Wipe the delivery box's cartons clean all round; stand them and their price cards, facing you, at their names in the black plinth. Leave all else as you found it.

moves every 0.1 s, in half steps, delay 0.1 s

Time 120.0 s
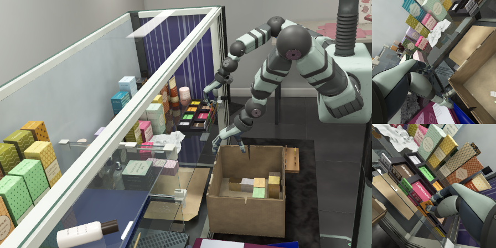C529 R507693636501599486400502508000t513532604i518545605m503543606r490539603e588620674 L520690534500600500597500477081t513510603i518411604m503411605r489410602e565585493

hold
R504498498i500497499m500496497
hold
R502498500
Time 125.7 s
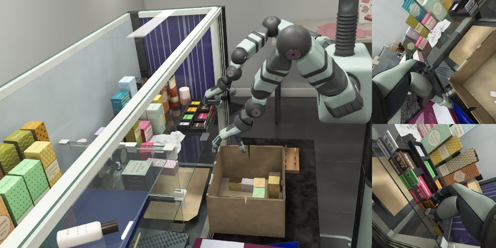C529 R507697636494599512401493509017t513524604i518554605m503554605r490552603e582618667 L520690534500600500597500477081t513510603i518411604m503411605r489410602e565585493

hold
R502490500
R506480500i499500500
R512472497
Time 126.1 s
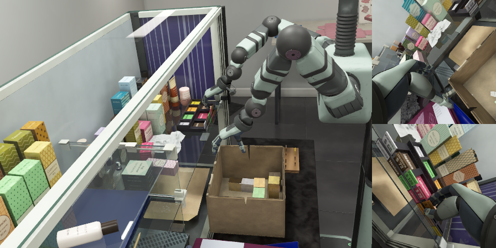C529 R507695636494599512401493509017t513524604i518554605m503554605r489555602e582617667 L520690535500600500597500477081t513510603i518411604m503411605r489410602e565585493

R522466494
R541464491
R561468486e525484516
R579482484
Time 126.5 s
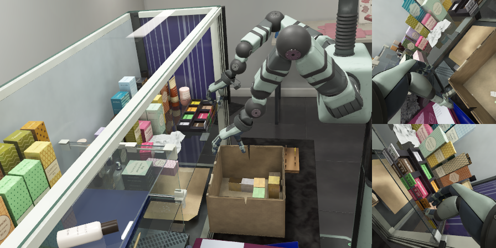C529 R515688634494599512401493509017t513524604i517554605m503554605r489555602e587612669 L520690534500600500597500477081t513510603i518411604m503411605r489410602e565585493

R587502486498502498500
R582524492496504498500
R570546499496504498500
R561570508494506496500
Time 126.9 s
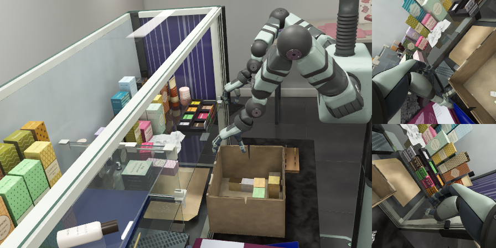C529 R533693632495599510401494511017t513524604i517554605m503554605r489555602e591613673 L520690534500600500597501477081t513510603i518411604m503411605r489410602e565585493

R553584512492508497500
R549590514492508497500e504564528
R551590516494508496500e512572531
R553588518494508496500
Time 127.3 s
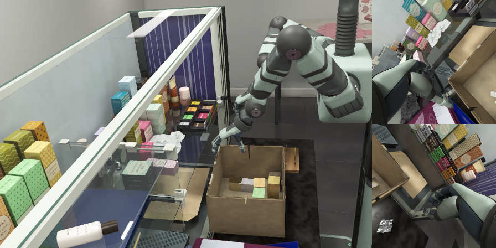C529 R544712635498600504402497518017t513524604i517554605m503554605r489555602e593626679 L520690535500600500597500477081t513510603i518411604m503411605r489410602e565585493

R555584518494506496500
R562576522496504498500
R568568527498504498500
R577560533
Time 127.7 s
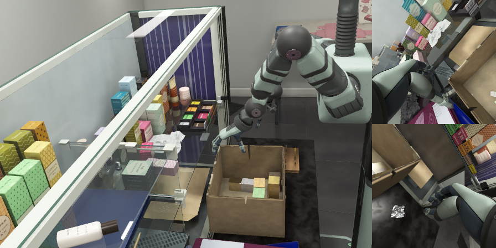C529 R557730640500600501402500522017t513524604i517554605m503554605r489555602e605640687 L520690535500600500597500477081t513510603i518411604m503411605r489410602e566585493

R581552536502500500500
R581546538504500500500
R581546538504500500500
R581546540506498502500
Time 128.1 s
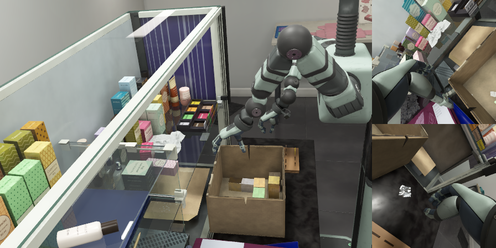C529 R576741648502600503403501523017t513524604i517554605m503554605r489555602e627649693 L520690535499600500597501477081t513510603i518411604m503411605r489410602e565585493

R579546540506498502500
R575546539506500502500
R567548533506500502500
R552552524506500500500
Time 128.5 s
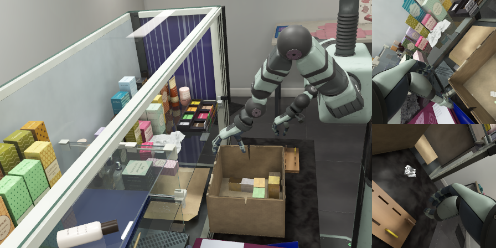C529 R592753657502600508402500522017t513524604i517554605m503554605r489555602e633655692 L520690535500600500597500477081t513510603i518411604m503411605r489410602e565585493

R533552516506500500500e473542488
R519548507506500500500
R506542500506500500500
R500530498506500500500
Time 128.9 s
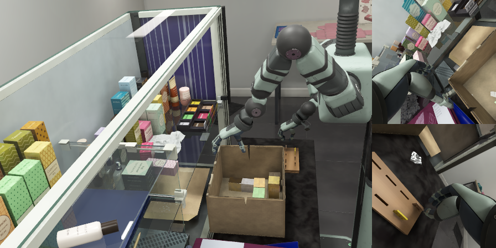C529 R597764660503599512402500522017t513524604i517554605m503554605r489555602e626664689 L520690535500600500597500477081t513510603i518411604m503411605r489410602e565585493

R500516498
R502506498
hold
hold
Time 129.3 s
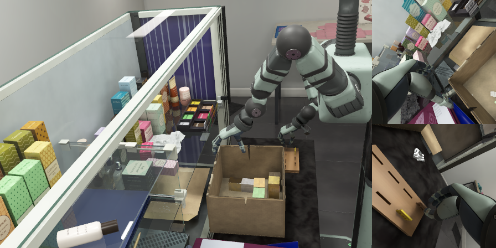C529 R597766659503599513402500522017t513524604i517554605m503554605r489555602e624666688 L520690535500600500597500477081t513510603i518411604m503411605r489410602e565585493

hold
R500508498
R500518498
R500524498502500500500
R498528500502498500500
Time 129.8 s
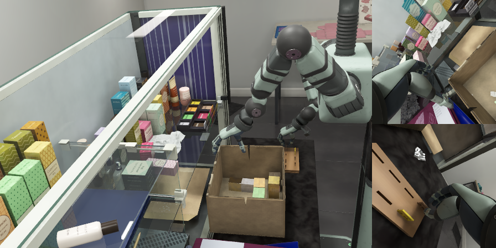C529 R597769659503599513402500522017t513524604i517554605m503554605r489555602e622669687 L520690535500600500597500477081t513510603i518411604m503411605r489410602e565585493

R500524498
R502514498
R502506498
hold
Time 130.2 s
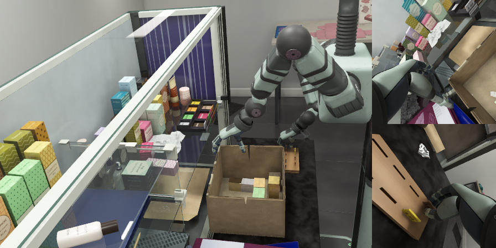C529 R597774659503599514402500521017t513524604i517554605m503554605r489555602e621672685 L520690535500600500597500477081t513510603i518411604m503411605r489410602e565585493

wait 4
R500500498
hold
hold
hold
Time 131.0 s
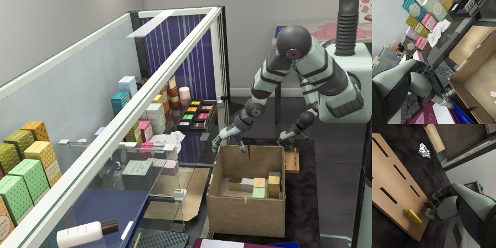C529 R596774659503599514402500521017t513524604i517554605m503554605r489555602e620672685 L520690535500600500597500477081t513510603i518411604m503411605r489410602e565585493

Rt500503500i500497500m500497500r500496500
Rt500504500i500496500m500496500r500495500
Ri500496500m500495500r500495500
Rt500504500i500495500m500495500r500494500
Rt500504500i500496500m500495500r500494500
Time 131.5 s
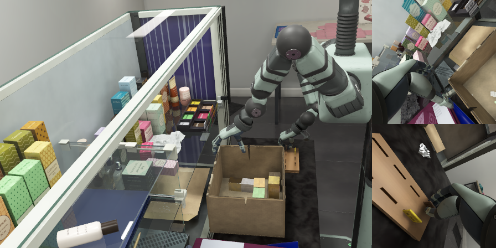C529 R596774659503599514402500521008t513528604i517549605m503549605r489549602e620672685 L520690535500600500597500477081t513510603i518411604m503411605r489410602e565585493

Ri500495500m500495500r500494500
Rt500504500i500495500m500495500r500495500
Rt500504500i500495500m500496500
R502496500t499500500i500498500m500499500
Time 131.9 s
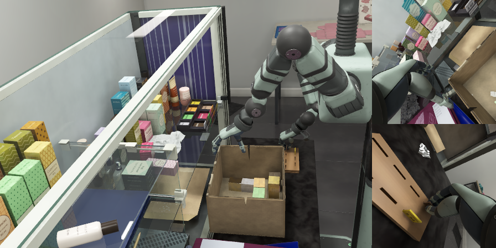C529 R596774659503599514402500521001t513531605i517545606m503545606r489543603e620672685 L520690535500600500597500477081t513510603i518411604m503411605r489410602e565585493

R502492500t500504498i500497498m501499499r500497499
R500484498t501509496i500496497m501498498
R496474494t501509497i500497498
R485464489498500500500i500496499m500497499r500498500
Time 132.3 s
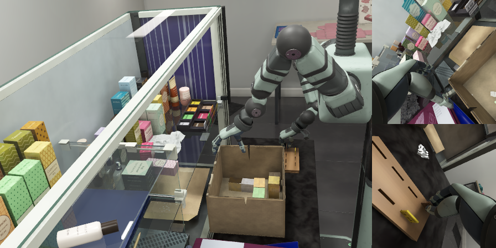C529 R596770659503599514402500521000t513533604i518545605m504544605r489541602e621669686 L520690535500600500597500477081t513510603i518411604m503411605r489410602e565585493

R473454484496502500500i500495499
R458446477496502500500i499494498e509460517
R444440470494500500500
R435436467494500502500
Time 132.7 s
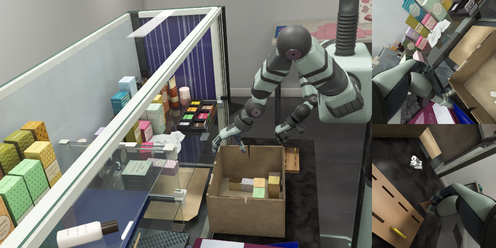C529 R586759654503599510402500522000t513533604i517544605m503544605r489540603e623661690 L520690535500600500597500477081t513510603i518411604m503411605r489410602e565585493

R433434465494500502500
R429434463492500501500
R431436463492500501500
R433436461494500500500e448452496
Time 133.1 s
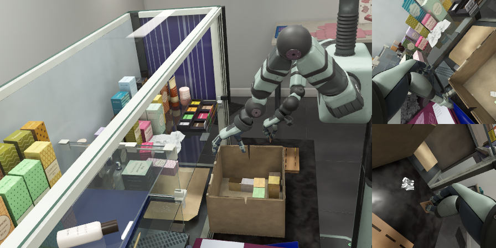C529 R570744647501600505402500522000t513533604i517544605m503544605r489539602e620651691 L520690535500600500597500477081t513510603i518411604m503411605r489410602e565585493

R433436463494500500500e410438480
R434432469494502500500
R438430474496502498500
R444426480496502498500
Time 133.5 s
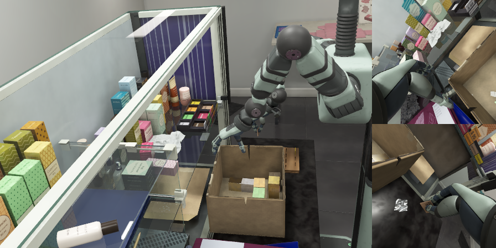C529 R555729640500600501402500522000t513533604i517544605m503544605r489539602e602638686 L519690535500600500597500477081t513510603i518411604m503411605r489410602e565585493

R451420486494502498500
R455414491494500496500
R458410495496500496500
R458408499496500498500e505448490
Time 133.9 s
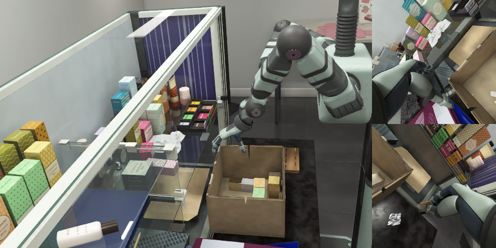C529 R544711638502600496403502523000t513533604i517544605m503544605r489539602e598624682 L520690535500600500597500477081t513510603i518411604m503411605r489410602e566585493

R458408499494500498500e512456493
R458410499494500496500e509456489
R456416501496500496500e503462486
R448428506496500498500
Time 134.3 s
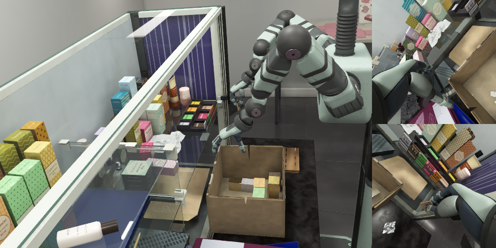C529 R534691638504600492403505523000t513533604i517544605m503544605r489539602e600614680 L520690535500600500597500477081t513510603i518411604m503411605r489410602e565585493

R437446511
R427466519
R422486526
R430504525
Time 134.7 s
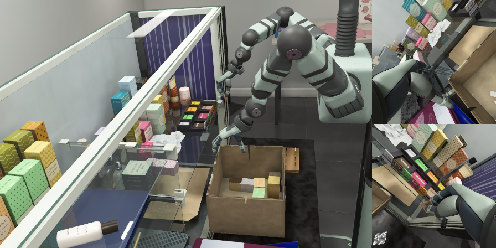C529 R518683642504599491403506522000t513533604i517544605m503544605r489539602e595612675 L520690535500600500597500477081t513510603i518411604m503411605r489410602e565585493

R445516520
R465522513
R486524505
R498522502
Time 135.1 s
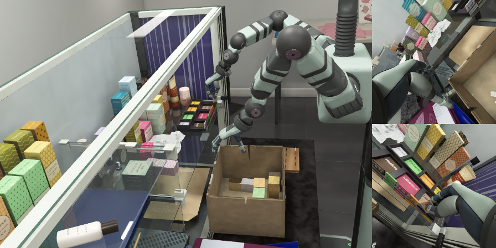C529 R509688645504599491403506522000t513533604i517544605m503544605r489539602e590614673 L520690535500600500597500477081t513510603i518411604m503411605r489410602e566585493

R502516500t499507498m500498499r501499499
R502510500
hold
hold
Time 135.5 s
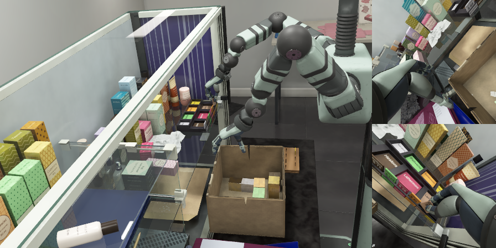C529 R509690645504599491403506522000t513532604i517544605m503544605r490539602e589616673 L520690535500600500597500477081t513510603i518411604m503411605r489410602e566585493

Rt499506498i500495498m500499499r500499500
Rt499505498i500496498
R502500498498496502500i500496499
R502502498496492502500
R504504500494488504500
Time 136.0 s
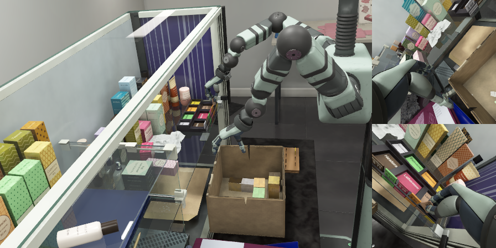C529 R509690645503599490402505520000t513532604i517545606m503544605r489539602e590616674 L520690534500600500597500477081t513510603i518411604m503411605r489410602e566585493

R502506502494484506500
R502508500494488504500
R502508500
R502508500500498500500
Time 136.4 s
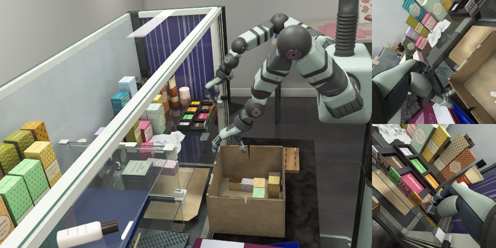C529 R509692645501599486401503511000t513532604i517544606m503544605r489539602e592619677 L520690535500600500597500477081t513510603i518411604m503411605r489410602e566585493

R502508498
R502498498500500500500
hold
hold
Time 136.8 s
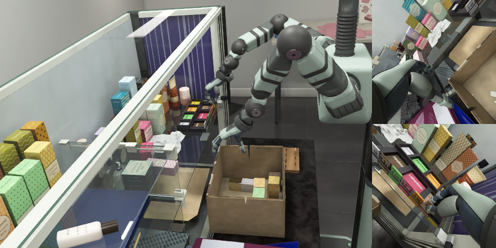C529 R509693645501599486401503511000t513532604i517545606m503544605r490539602e592619677 L520690534500600500597500477081t513510603i518411604m503411605r489410602e566585493

R504498500
hold
hold
hold
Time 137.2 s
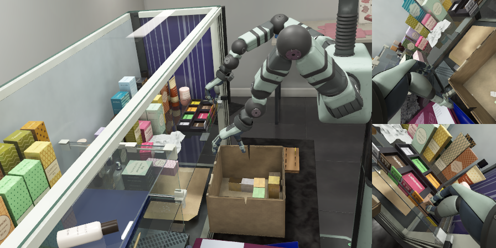C529 R509693645501599486401503511000t513532604i517545606m503544605r490539602e592619677 L520690535500600500597500477081t513510603i518411604m503411605r489410602e566585493

R500498500
R500500500
R500500500
R500500500
R500500498
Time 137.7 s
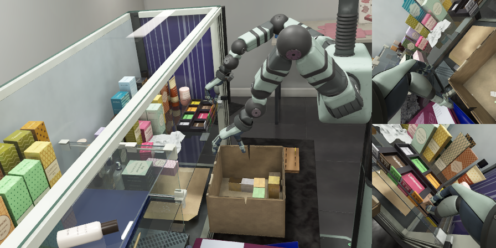C529 R508693645501599486401503511000t513532604i517545606m503544605r490539602e592619677 L520690535500600500597500477081t513510603i518411604m503411605r489410602e566585493

R500500498
R500500500
R500502500t501505499i500495498m500499500
R500502500
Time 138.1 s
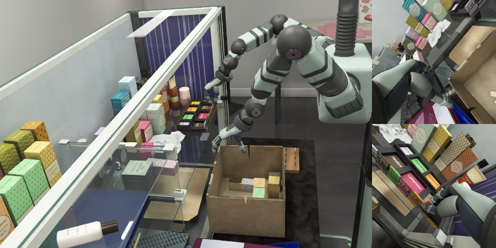C529 R508693645501599486401503511000t513532604i517545606m503544605r490539602e592619676 L520690535500600500597500477081t513510603i518411604m503411605r489410602e566585493

R500500500
R500500500
R498500500t500506498
hold
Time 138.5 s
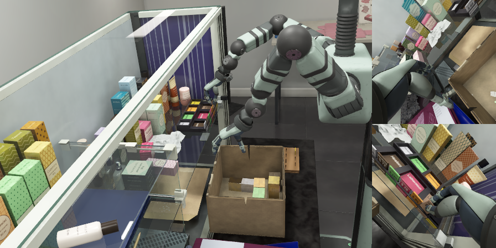C529 R507694646501599486401503511000t513532604i518544606m503544605r490539602e591619676 L520690535500600500597500477081t513510603i518411604m503411605r489410602e566585493

R500500498
hold
Ri499494498
Rt500506498
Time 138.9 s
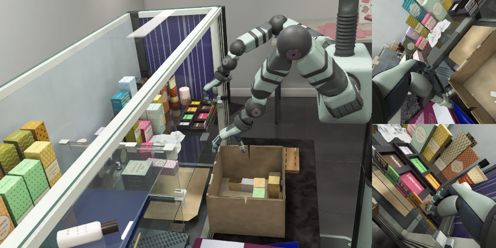C529 R507694645502599486401503511000t513532604i518545606m503544605r490539602e591620676 L520690535500600500597500477081t513510603i518411604m503411605r489410602e566585493

hold
hold
R504500502500500502500t500507498i500494497
R504500504502500504500
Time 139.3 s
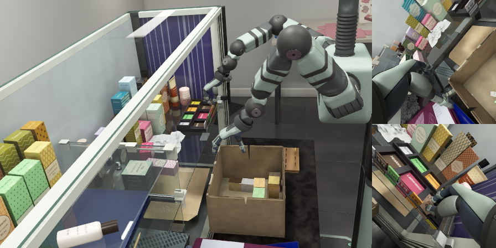C529 R507694645501599486401503511000t513532604i517545606m503544605r490539602e591620676 L520690535500600500597500477081t513510603i518411604m503411605r489410602e566585493

R506498504502502506500
R508500503503502508500
R510502505503502510500
R510502505503502512500
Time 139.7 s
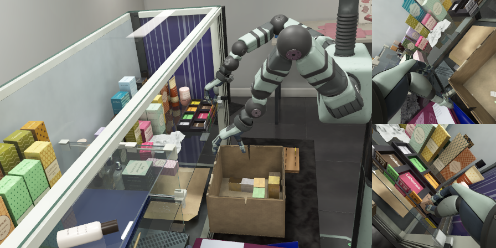C529 R508694646496599488401498512000t513533604i518545605m503544605r490539602e594620678 L520690534500600500597500477081t513510603i518411604m503411605r489410602e566585493

R510502501503502510500
R508500501501502508500
hold
hold
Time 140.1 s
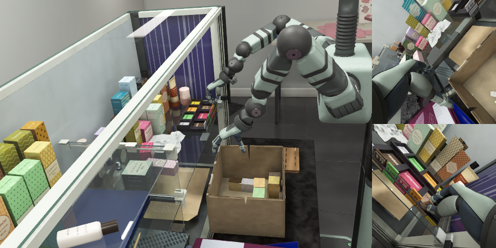C529 R509694647489599489401491514000t514533604i518545605m503544606r490539602e596621680 L520690535500600500597500477081t513510603i518411604m503411605r489410602e566585493

R502500500
hold
R502500500502500500500
R502500498506500500500
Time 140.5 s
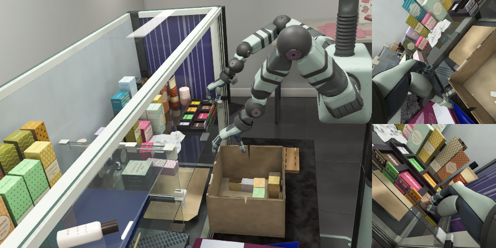C529 R509694647489599489401491513000t514533604i518545605m503544606r490539602e596621680 L520690534500600500597500477081t513510603i518411604m503411605r489410602e566585493

R502502496512500497500
R501502492518498497500m500497499
R501502490522498496500
R501504490524500494500
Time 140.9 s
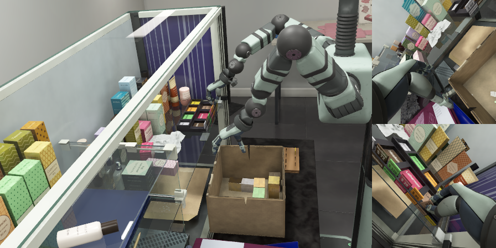C529 R509695646491600500401491512000t514533604i518545605m503544606r490539602e591618676 L520690535500600500597500477081t513510603i518411604m503411605r489410602e566585493

R501504490520500495500
R500504494512502497500
R502506496506502500500
R504506498
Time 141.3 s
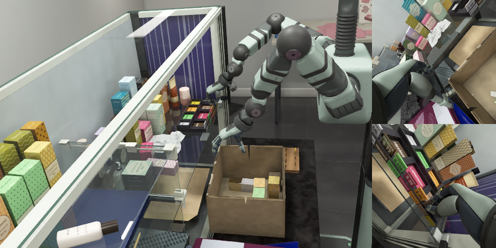C529 R509696645495599512401493512000t513533604i518545605m503544606r490538602e586616671 L520690534500600500597500477081t513510603i518411604m503411605r489410602e566585493

R502504500
R502504500
hold
hold
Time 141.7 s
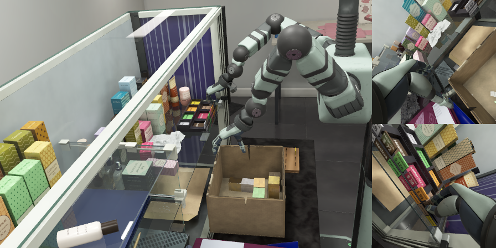C529 R509697645494599512401493512000t513533604i518544605m503544606r490538602e586617671 L520690535500600500597501477081t513510603i518411604m503411605r489410602e566585493

R502500500
hold
hold
hold
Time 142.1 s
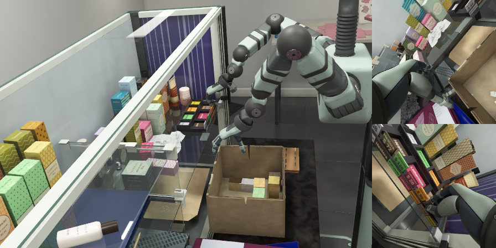C529 R509697645494599512401493512000t513533604i518544605m503544606r490538602e586617671 L520690535500600500597500477081t513510603i518411604m503411605r489410602e566585493

Rt499504498i500497499m500499499
Rt500501500i500499500m500499500
Rt500499500i500501500m500501500r500501500
hold
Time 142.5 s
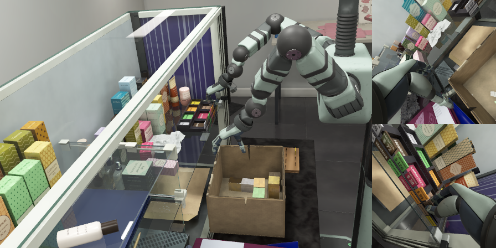C529 R509697645494599512401493512001t513531605i518545605m503544606r490539602e586617671 L520690535500600500597500477081t513510603i518411604m503411605r489410602e566585493

Rt500499500i500501500m500502500r500502500
Rt500499500i500501500r500502500
Rt500496500i500504500m500504500r500505500
Rt500493500i500508500m500509500r500507499
Rt500494500r500509500
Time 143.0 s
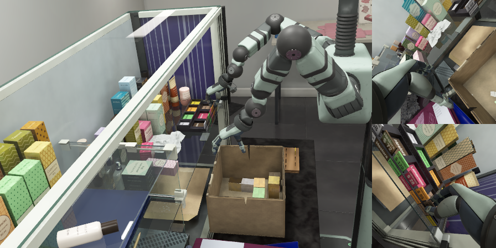C529 R509697645494599512401493512009t513528605i518549605m503549606r490544602e586617671 L520690535500600500597500477081t513510603i518411604m503411605r489410602e566585493

Rt500497500m501505500r500508500
Rr500508501
hold
R502496500
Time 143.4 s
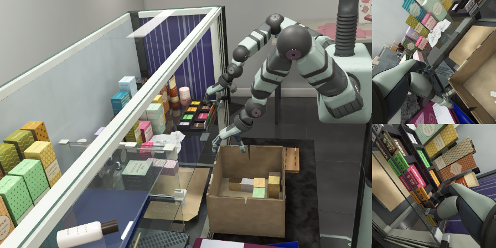C529 R509697645494599512401493512017t513524605i518554605m503554606r490553602e586617671 L520690535500600500597500477081t513510603i518411604m503411605r489410602e566585493

R502490498
R506482498
R510474497
R520466497
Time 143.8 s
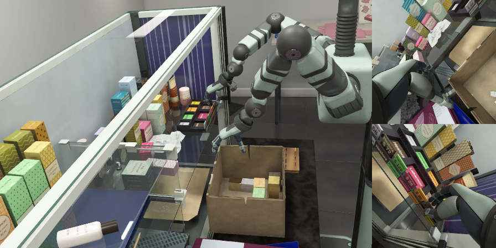C529 R509694645494599512401493512017t513524605i518554605m504554606r490554602e587615671 L520690535500600500597500477081t513510603i518411604m503411605r489410602e566585493

R539464491
R559470486
R577482482
R583498482498502498500
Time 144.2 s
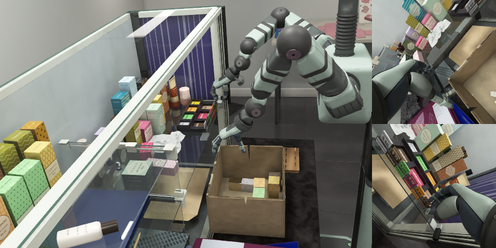C529 R521688642494599512401493512017t513524605i518554605m504554606r490554602e594610674 L520690535500600500597500477081t513510603i518411604m503411605r489410602e566585493

R579518484e519506519
R569542489496504498500
R558566492494506496500
R550580494494506496500
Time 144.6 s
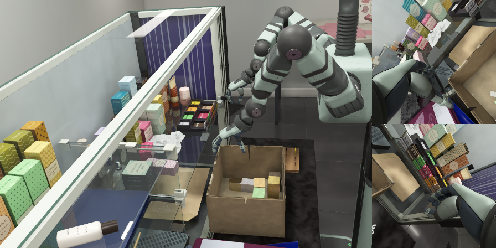C529 R537696639496599509401494515017t513524605i518554605m504554606r490554602e596613677 L520690535500600500597501477081t513510603i518411604m503411605r489410602e565585493

R546586497492506497500
R544588497492506497500
R546588497492506497500
R552584498494504496500e512570523
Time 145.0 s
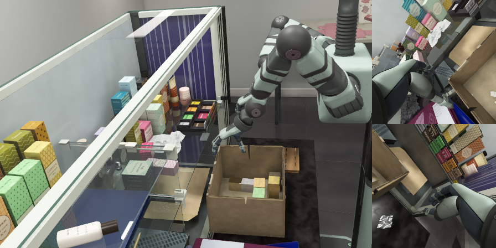C529 R546716638499600503402498520017t513524605i518554605m504554606r490554602e595625680 L520690535500600500597500477081t513510603i518411604m503411605r489410602e565585493

R556576504496504498500
R565566509496504498500
R575556513
R581550514
